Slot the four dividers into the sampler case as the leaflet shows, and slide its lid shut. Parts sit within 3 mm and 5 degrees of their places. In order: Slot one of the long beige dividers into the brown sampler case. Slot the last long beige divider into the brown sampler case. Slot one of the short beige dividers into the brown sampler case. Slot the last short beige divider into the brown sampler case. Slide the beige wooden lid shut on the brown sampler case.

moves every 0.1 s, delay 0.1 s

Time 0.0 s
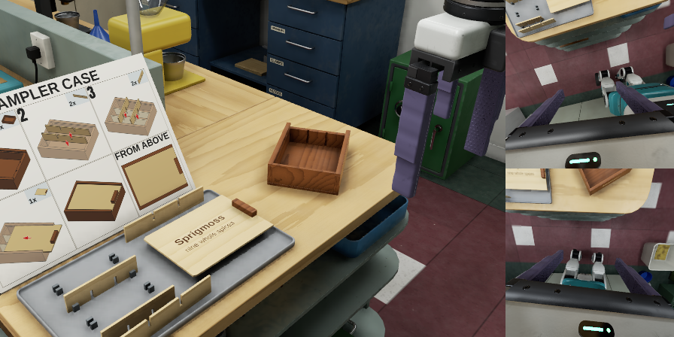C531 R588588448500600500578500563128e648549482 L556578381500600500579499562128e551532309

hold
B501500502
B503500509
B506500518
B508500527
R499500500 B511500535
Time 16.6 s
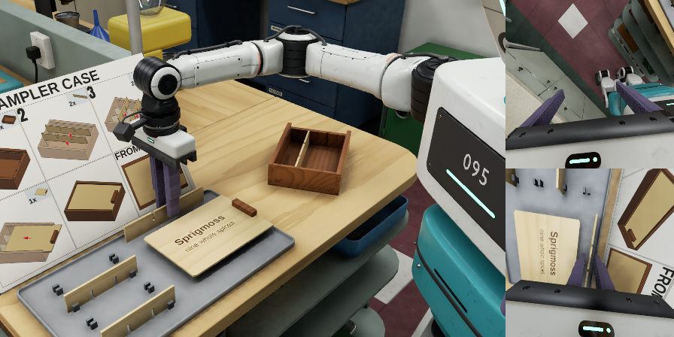C531 R464652461501600500429501570022e525588505 L557578312500600501479499598128e620532275

hold
hold
R500499500500500500478
hold
hold
R500500500
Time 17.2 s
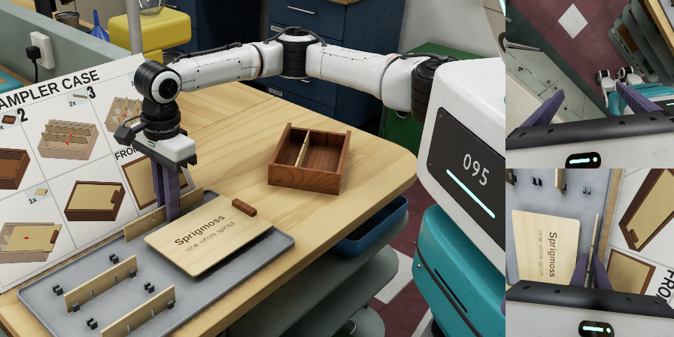C531 R464653461501600500429501570005e525589505 L557578312500600501479499598128e620532275

hold
hold
R500491500
R500479500
R501465501
R506458503500499500500
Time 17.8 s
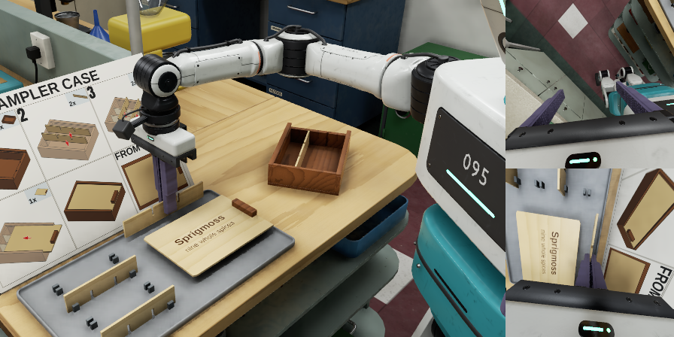C531 R464648461500600500429500570003e525588505 L557578312500600501479499598128e620532275

R519466512500497500500
R533481521500494499500
R542492529500492499500
R547498533500491499500
R551501534500490499500
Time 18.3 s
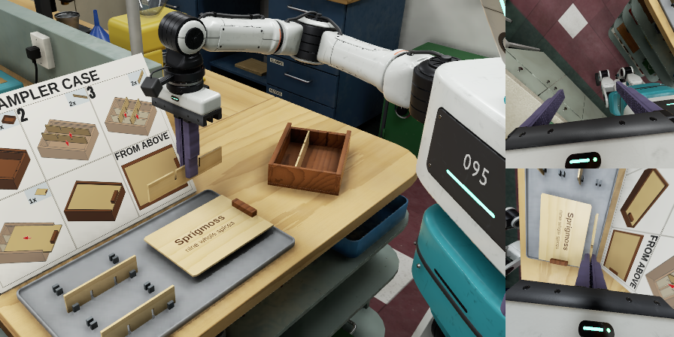C531 R476634469500600500424500564003e535584514 L557578312500600501479499598128e620532275

R553503534500490499500
R553502534500490499500
R553502535500491499500
R554502535500491499500e568497507
R555501534500490499500
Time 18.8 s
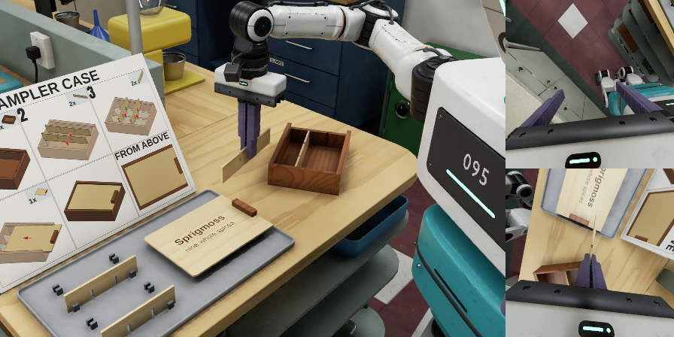C531 R505634488499600500413499550003e569580525 L557578312500600501479499598128e620532275

R554501534500490499500
R554500534501491499500e567502486
R551500532501491499500e561507482
R545502529500492499500
R531507520500494499500
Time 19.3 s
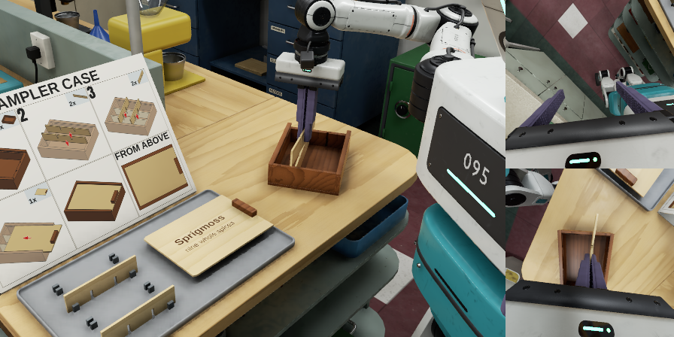C531 R534635506499600500406499533003e607582520 L557578312500600501479499598128e620532274

R517511511
R506510505
R501508502
R500505500500499500500
hold
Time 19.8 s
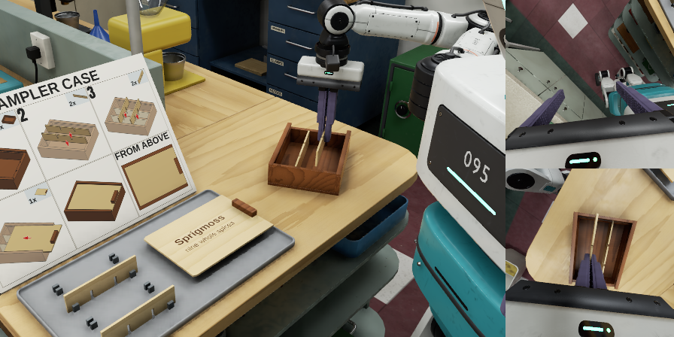C531 R543639512500600500404500528003e618583514 L557578312500600501479499598128e620531274

hold
hold
R500499502
R500499504
R500500504
R500501504
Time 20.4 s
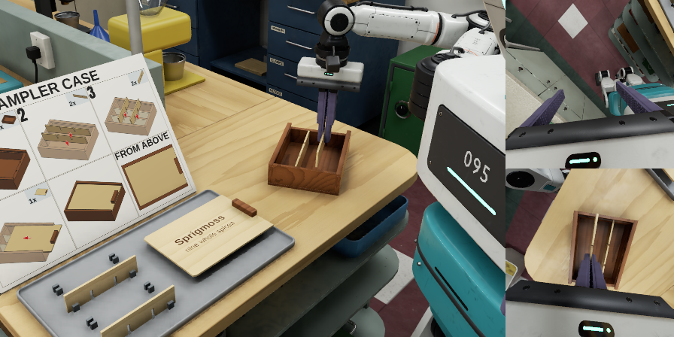C531 R543640512500600500404500527003e618583514 L557578312500600501479499598128e620531274

hold
hold
hold
R500501500
R500503500501500500500
R500504500
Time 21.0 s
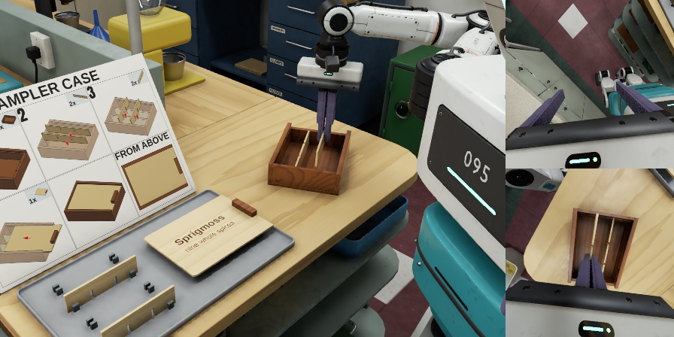C531 R543640513500600500404500527003e618583514 L557578312500600501479499598128e620531274

R500504499
R500505498
R500505498
R499504498
R499503499
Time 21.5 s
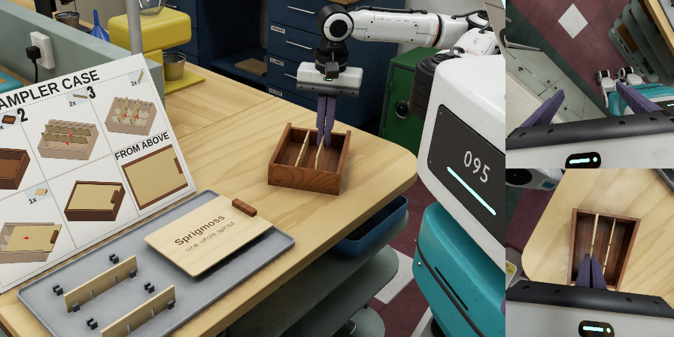C531 R543643513500600501404500527003e618583514 L557578312500600501479499598128e620531274

hold
R499501501
R498501501e500504501
R497501501
R497501501
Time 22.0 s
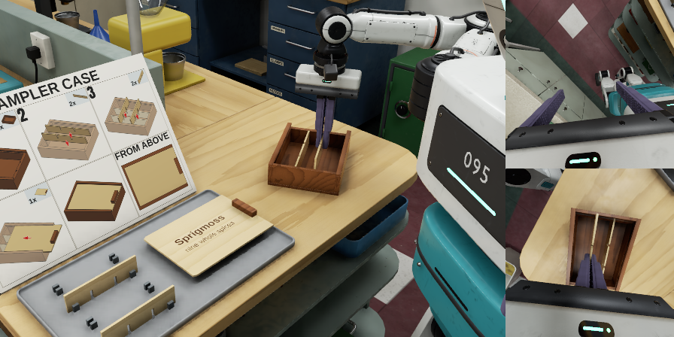C531 R543644513500600501404500527003e618583515 L557578311500600501479499598128e620531274

R498503501
hold
hold
R500503500499500501500
hold
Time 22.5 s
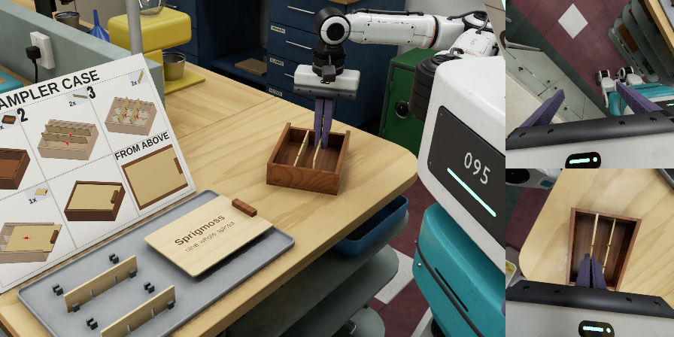C531 R542644513501600502404500527003e617583515 L557578311500600501479499598128e620532274

hold
R499502500
hold
R498502500
hold
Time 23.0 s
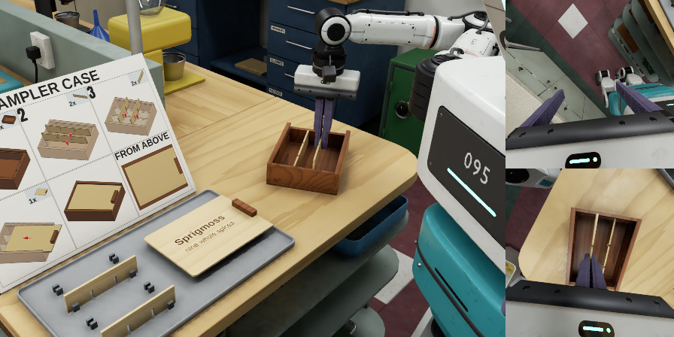C531 R542644513500600502404500527003e617583515 L557578311500600501479499598128e620532274

R499503499
R501503499
R502504499
R502504498
R503503498
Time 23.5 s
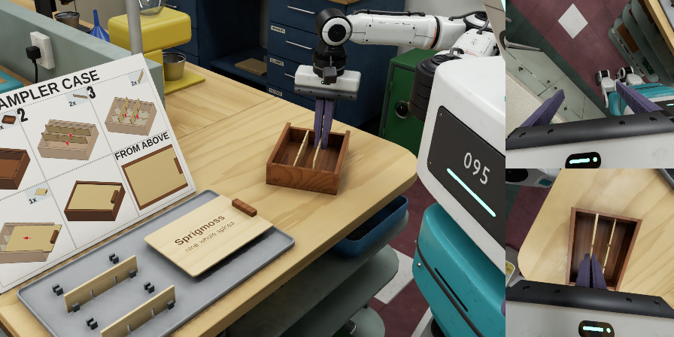C531 R542644513500600503404499527003e617583515 L557578311500600501479499598128e620532274

R503503498
R503504498
R503505499
R503506499
R502507500
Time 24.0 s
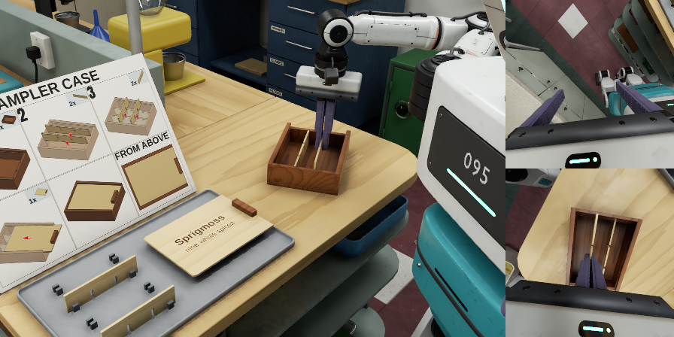C531 R543645513499600503404498527003e618583514 L557578311500600501479499598128e620532274

R501506500
R501506500
hold
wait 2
R502504500
R503503500
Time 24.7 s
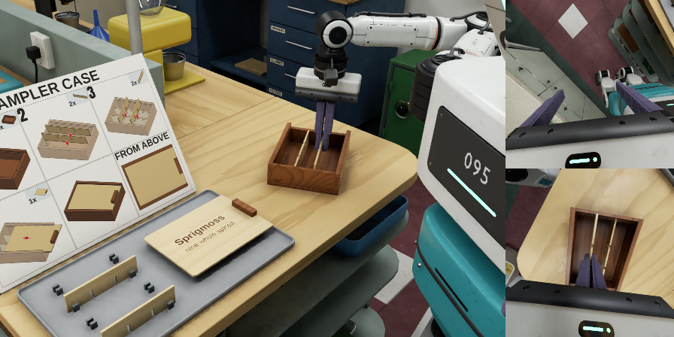C531 R543645513500600503404499527003e618583514 L557578311500600501479499598128e620532274

R503504500
R502504500
R500502501
R498501501
R497501501
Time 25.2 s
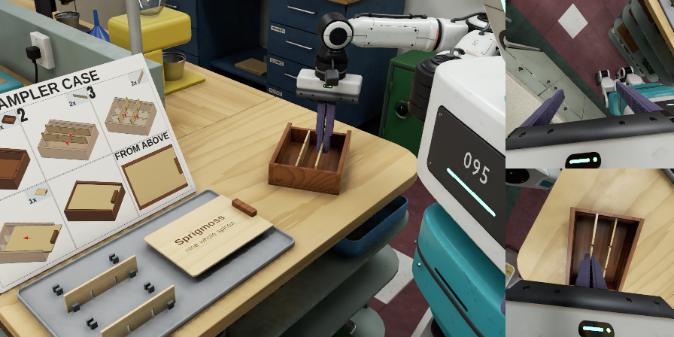C531 R543646513500600501404500527003e619584514 L557578312500600501479499598128e620532274

R497501501
R497501501
hold
R499502500
R499504500
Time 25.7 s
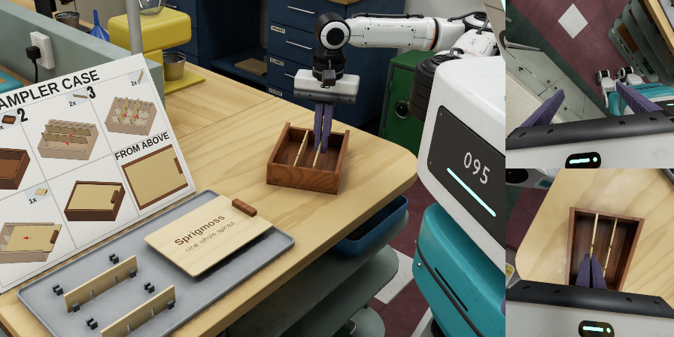C531 R542647513500600500404500527003e617583515 L557578312500600501479499598128e620532274

R500505501
R501505501
hold
hold
hold
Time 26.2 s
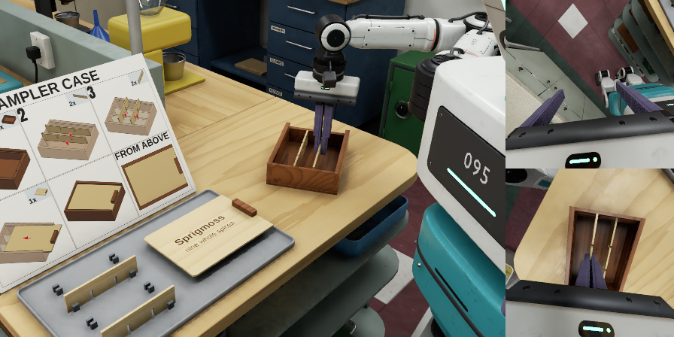C531 R542648513499600500404499527003e618584514 L557578311500600501479499598128e620532274

R501502500498500500500
R501502500497500501500
R500504500497500501500e501505499
R500506500e500505500 Le500502502
R500507500
R500507500
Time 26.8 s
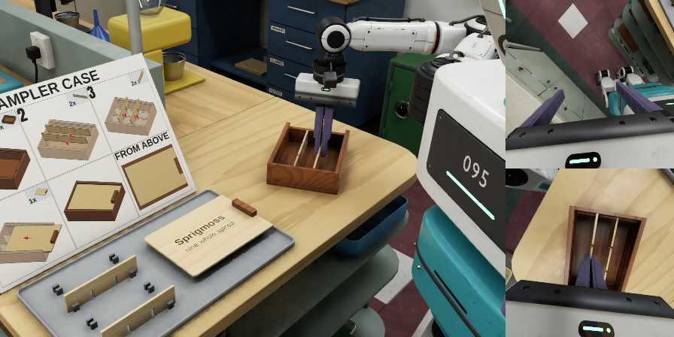C531 R542650513499600496404500527003e619585514 L557578312500600501479499598128e620532275

R500507500
R500505500
hold
hold
R500501500
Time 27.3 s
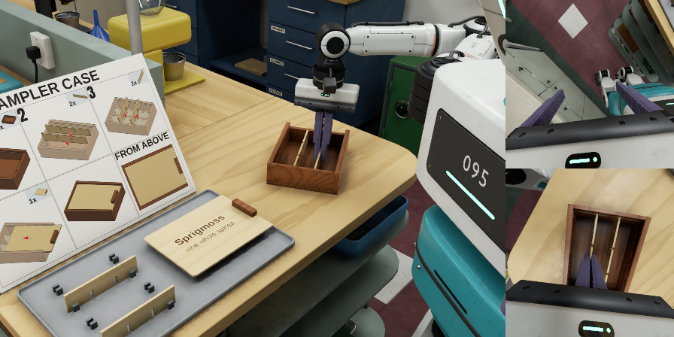C531 R542652513498600496404499527003e619585514 L557578312500600501479499598128e620532275

R500502500500500499514
R500502501500500499511
R500502501501500500500
hold
hold
hold
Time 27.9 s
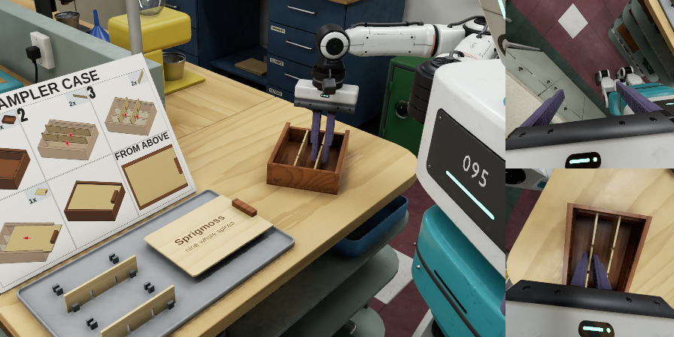C531 R542653514499600496404500527014e619585514 L557578312500600501479499598128e620532275

R500491499
R500480498
R500467498e499497501
R498459495500501500508e494497504
R489468482500502499500e483495511
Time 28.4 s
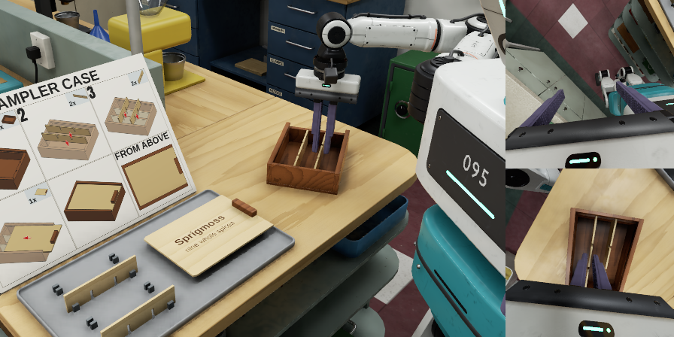C531 R542644513498600497404499527014e619584514 L557578312500600501479499598128e620532275

R480483468500504499500
R471495458500505499500
R466502452500506499500
R465503450500506499500
R465502450499506500500e436502513
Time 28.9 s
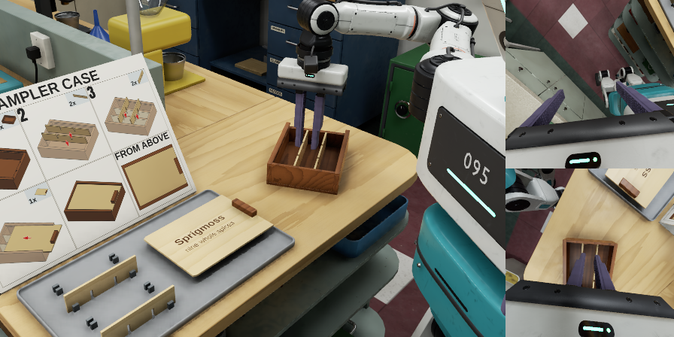C531 R530636495499600498406500534022e601580522 L557578312500600501479499598128e620532275

R465502449499507500500
R465502449500507500500
R465503450500507500500
R466503450500506501500
R467502451500506501500
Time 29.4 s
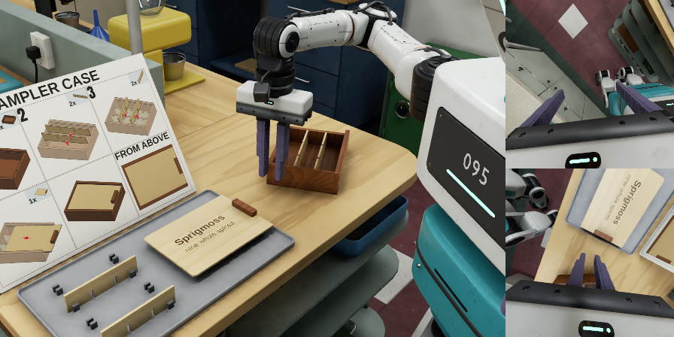C531 R511637468500600499411501546022e561582524 L557578312500600500479500598128e620532275

R467502451500506500500
R466501451499506500500e442503465
R465501450500507501500e448501462
R465500450500507501500e452500457
R466500449500506501500
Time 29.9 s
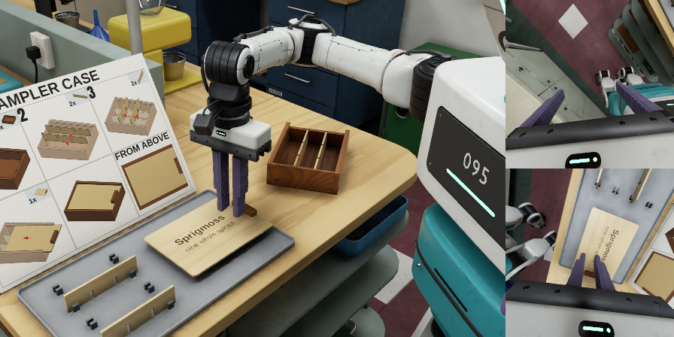C531 R492638441501600500417501556022e526584507 L557578312500600500479500598128e620531275

R465500449500506501500
R465501450500506501500
R464502450500506501500
R464502451500506501500
R467501455500506501500
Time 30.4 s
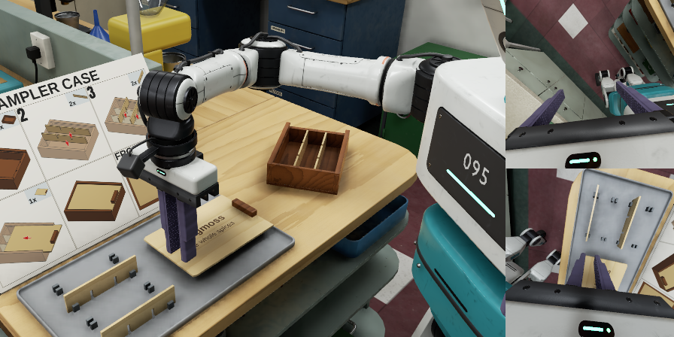C531 R473638413501600501425501566022e506585479 L557578312500600500479500598128e620532275

R472502462499505501500
R481506476
R490510490e498501489
R496508499500500501500e500500499
hold
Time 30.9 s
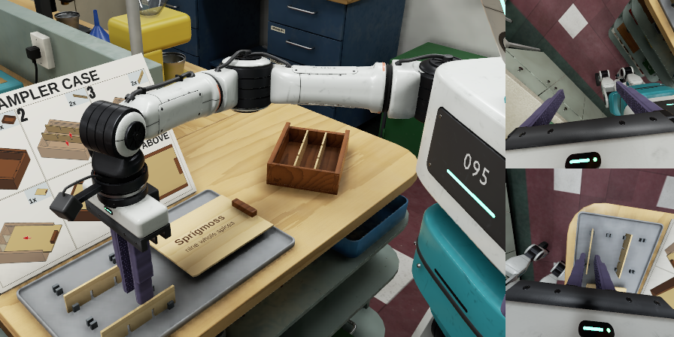C531 R461641396502600501429501571022e500585459 L557578311500600500479499598128e620532275

hold
hold
R500500500
R500501500
R501506499500500501500
R501512498
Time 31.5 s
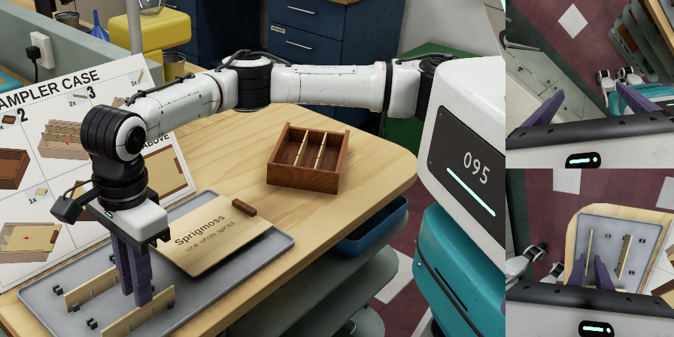C531 R461642396501600501429500571022e500585459 L557578312500600501479499598128e620531275

R501517498
R501520499499499500500
R501518500
R500513500
hold
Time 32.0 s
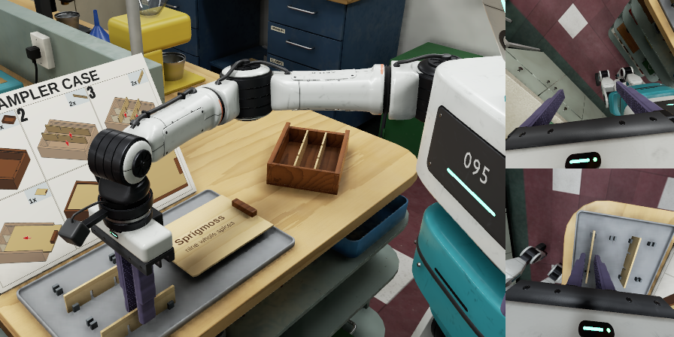C531 R461651396500600500429500570022e501589460 L557578312500600501479499598128e620531275

hold
R500500500500500501478
hold
hold
hold
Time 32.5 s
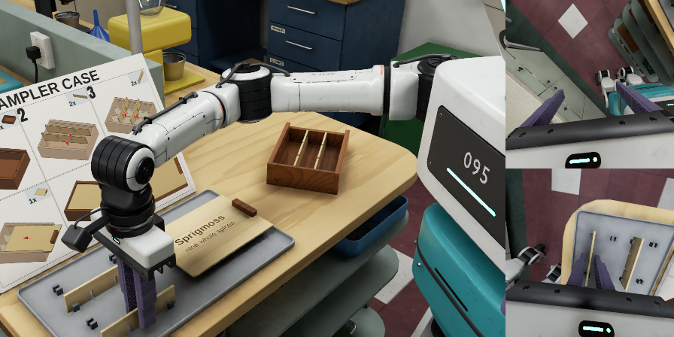C531 R461652396499600500429500570022e501590460 L557578312500600501479499598128e620531275

hold
hold
hold
hold
R500491500
R500480500
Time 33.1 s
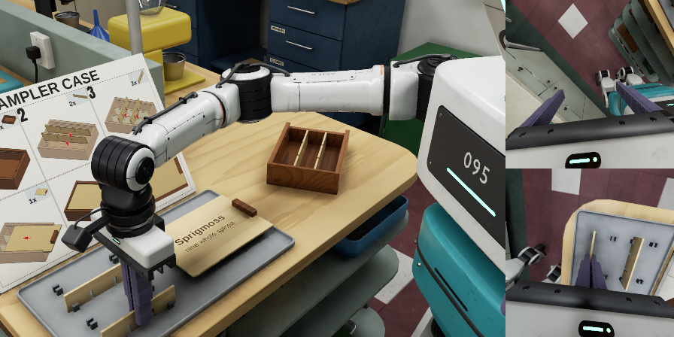C531 R461652396500600500429500570003e501590460 L557578312500600501479499598128e620531275

R501466501500501500500
R505459505500502499500e499479504
R513467518500505499500e503484519
R521483532501508499500e508494535
R527494544500511499500e513500547
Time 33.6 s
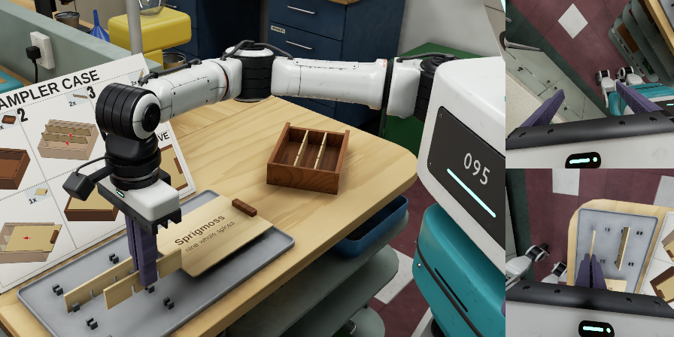C531 R467635403499600500434500575003e502582469 L557578311500600501479499598128e620532275

R532498551500514498500
R534500552500515497500
R534500551500514497500
R534500552500514498500
R535500554501514498500
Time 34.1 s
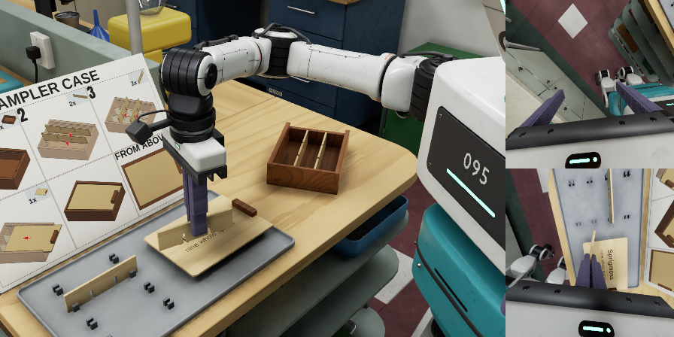C531 R485634430501600499456502590003e517584497 L557578311500600501479499598128e620532275

R536500553501514497500
R535500552501515497500
R535501552501515498500
R534502552501514498500
R534501552501514498500
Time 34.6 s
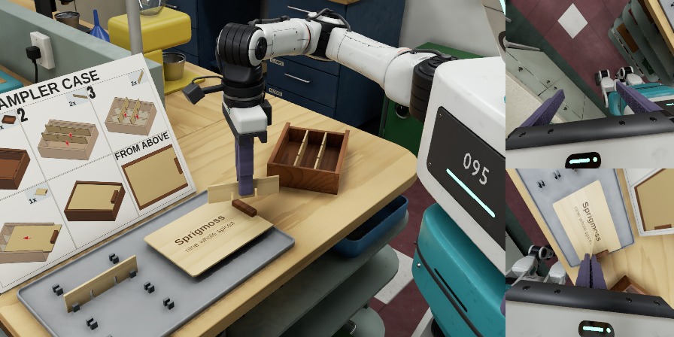C531 R504634459503600499482502598003e545583519 L557578312500600501479499598128e620532275

R534499552500514498500
R533499553501514498500
R533500553501514498500e566498508
R534500552501514498500e564501501
R534499551501514499500
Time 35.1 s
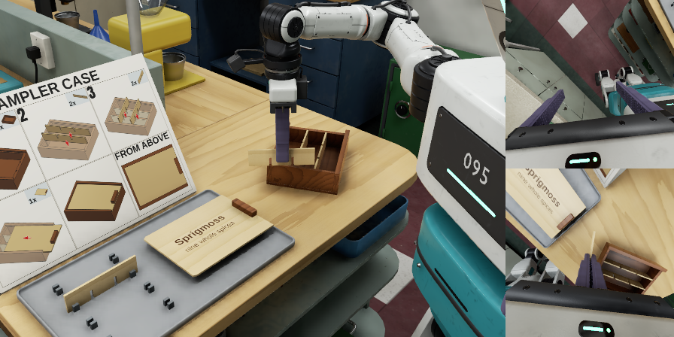C531 R520634484505600498506502600003e576580526 L557578312500600501479499598128e620532275

R532499549501514499500e557491490
R528501545501512498500e548483488
R519506531502508498500e531481490
R510512515502505499500e515489494
R504512505e506495497
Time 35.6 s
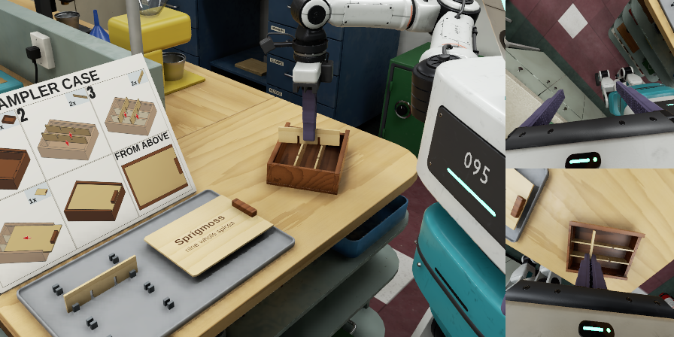C531 R535636506507600498526500596003e604575521 L557578312500600501479499598128e620532275

R501508501e503498499
R500504500e501501500
hold
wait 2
R500501500
R500503500499500501500
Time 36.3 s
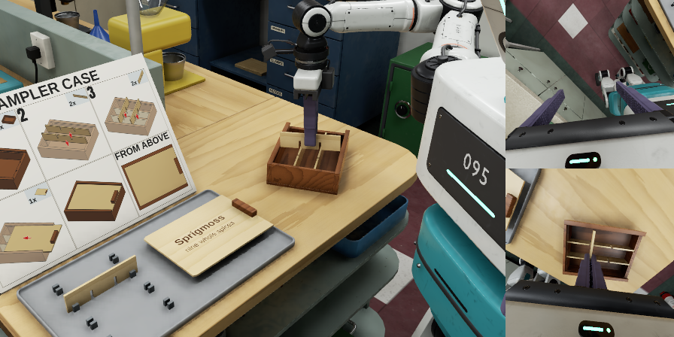C531 R535639507507600498527500596003e605574520 L557578312500600501479499598128e620532275

R500504500
R500504500
R499503500
R497502501
R497502501500499501500
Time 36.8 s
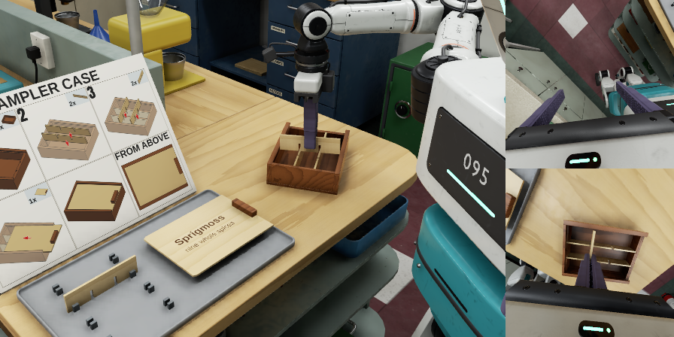C531 R535640507506600498527501596003e606574520 L557578312500600501479499598128e620532275

R498503500501499503500
R499503500501500504500
R500503499501500504500
R500504499501500504500
R500505500
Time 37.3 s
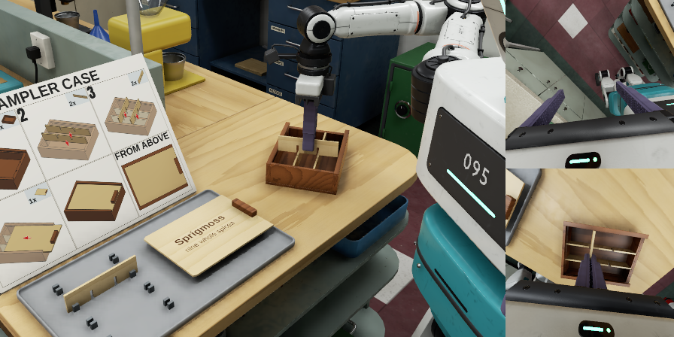C531 R534642507500600499526501596003e609575518 L557578312500600501479499598128e620532275

R500504500
R501502500
R502501500
R502501500
R501502500
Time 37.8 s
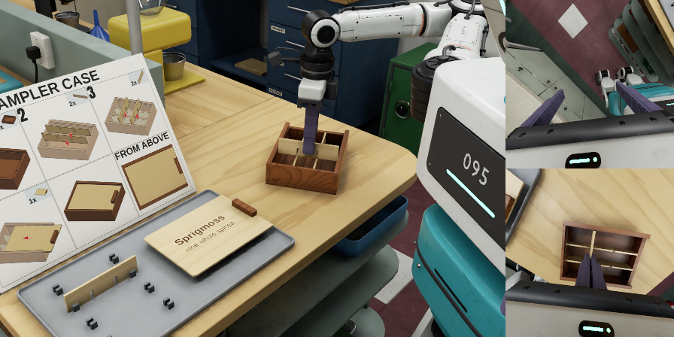C531 R535644507499600499527501596003e610575518 L557578312500600501479499598128e620532275

R501503500
R501504500
R501505500
R500505500
R500505500
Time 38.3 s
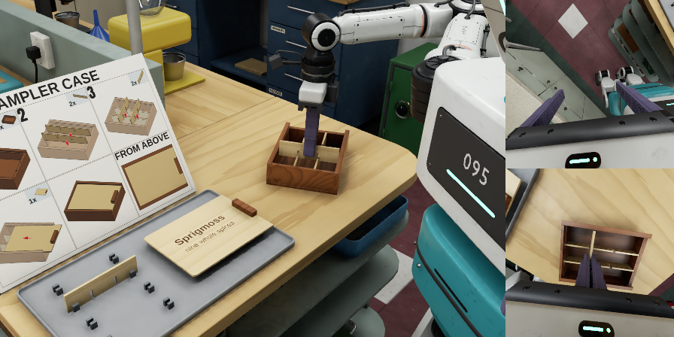C531 R535646507499600500527501596003e610575518 L557578312500600501479499598128e620532275

R500505500
R500505500
R500504499
R499502498
hold
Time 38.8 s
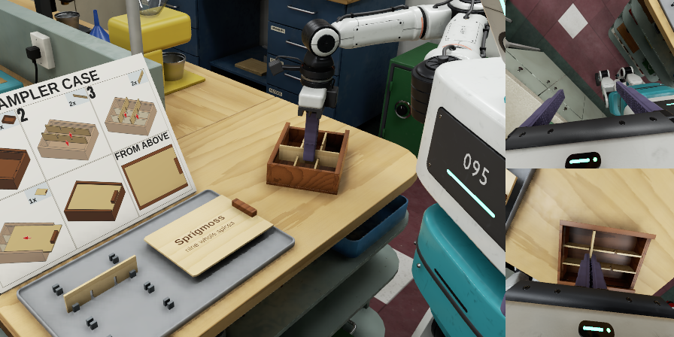C531 R535648507499600499527501596003e610575518 L557578312500600501479499598128e620532275

R499500498
R499501498
R500502499
R500503500
hold
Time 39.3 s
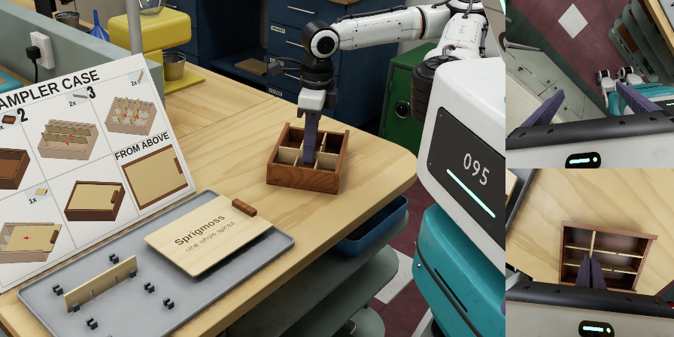C531 R535649506499600500527501596003e610575518 L557578312500600501479499598128e620532275

hold
hold
R500505499
R500509499
R500508499
